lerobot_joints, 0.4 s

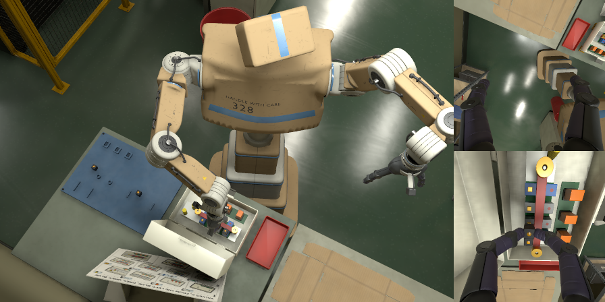R joints 95 6 -115 77 -67 10 5, 426 -128 130, 0 0 -100, -91 41 0, 12, tips 0 -15 145, 0 14 146. L joints 155 3 142 69 85 77 -41, 378 375 517, 0 0 -100, 0 -100 0, 126, tips 0 75 146, 0 -74 147. Torso joints 649. Base. Camera 882 -37 1718, -43 -5 -90, -8 100 -1
{"right_j1.pos": 95.2, "right_j2.pos": 6.3, "right_j3.pos": -114.7, "right_j4.pos": 76.8, "right_j5.pos": -67.4, "right_j6.pos": 10.3, "right_j7.pos": 5.5, "right_grip.pos": 10, "right_thumb_x.pos": 0.0, "right_thumb_y.pos": -15.0, "right_thumb_z.pos": 145.3, "right_index_x.pos": 0.0, "right_index_y.pos": 13.6, "right_index_z.pos": 146.0, "left_j1.pos": 155.2, "left_j2.pos": 3.2, "left_j3.pos": 142.3, "left_j4.pos": 69.2, "left_j5.pos": 84.7, "left_j6.pos": 77.3, "left_j7.pos": -41.4, "left_grip.pos": 100, "left_thumb_x.pos": 0.0, "left_thumb_y.pos": 74.5, "left_thumb_z.pos": 146.0, "left_index_x.pos": 0.0, "left_index_y.pos": -74.1, "left_index_z.pos": 146.5, "t1.pos": 648.7, "forward.pos": 0.0, "left.pos": 0.0, "turn_left.pos": 0.0}

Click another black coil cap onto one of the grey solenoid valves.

{"right_j1.pos": 94.9, "right_j2.pos": 9.8, "right_j3.pos": -113.7, "right_j4.pos": 83.4, "right_j5.pos": -65.3, "right_j6.pos": 4.6, "right_j7.pos": 8.2, "right_grip.pos": 0, "right_thumb_x.pos": 0.0, "right_thumb_y.pos": 0.5, "right_thumb_z.pos": 138.3, "right_index_x.pos": 0.0, "right_index_y.pos": -9.4, "right_index_z.pos": 134.9, "left_j1.pos": 155.3, "left_j2.pos": 3.2, "left_j3.pos": 142.3, "left_j4.pos": 69.3, "left_j5.pos": 84.7, "left_j6.pos": 77.3, "left_j7.pos": -41.3, "left_grip.pos": 100, "left_thumb_x.pos": 0.0, "left_thumb_y.pos": 74.5, "left_thumb_z.pos": 146.0, "left_index_x.pos": 0.0, "left_index_y.pos": -74.1, "left_index_z.pos": 146.5, "t1.pos": 648.7, "forward.pos": 0.0, "left.pos": 0.0, "turn_left.pos": 0.0}
